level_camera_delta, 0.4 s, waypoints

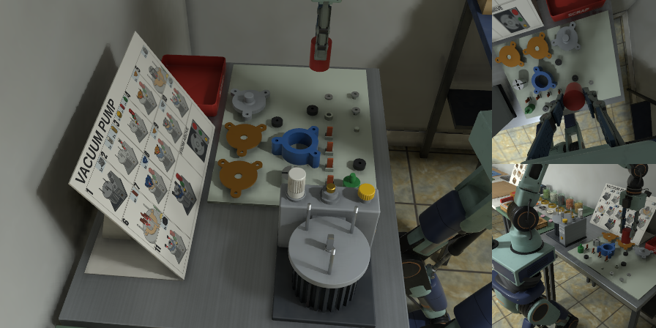R 146 658 974, 0 100 0, 10 0 99, 44. Base. Camera 873, -2 73 69, 100 2 0

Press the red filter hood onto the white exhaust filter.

R465460346499500500490 B500500500
